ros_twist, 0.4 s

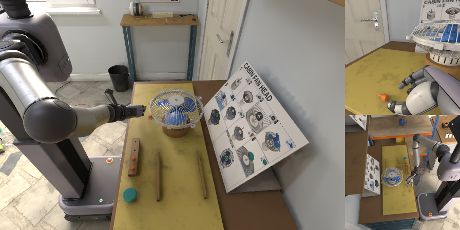R 369 -11 52, 0 76 -65, 100 -1 -1, 16, tips 13 19 104, 13 59 105, 6 36 62, -8 34 56. Base. Camera 484 -657 630, 4 72 -69, 100 -5 1

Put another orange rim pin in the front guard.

twist: {linear: {x: 0.001, y: 0.005, z: -0.004}, angular: {x: 0.01, y: -0.01, z: -0.01}}
gripper: {position: 0.017}
thumb: {thumb_x: 0.000, thumb_y: 0.000, thumb_z: 0.000}
index: {index_x: 0.000, index_y: 0.000, index_z: 0.000}
middle: {middle_x: 0.000, middle_y: 0.000, middle_z: 0.000}
ring: {ring_x: 0.000, ring_y: 0.000, ring_z: 0.000}
cmd_vel: {linear: {x: 0.000, y: 0.000}, angular: {z: 0.000}}
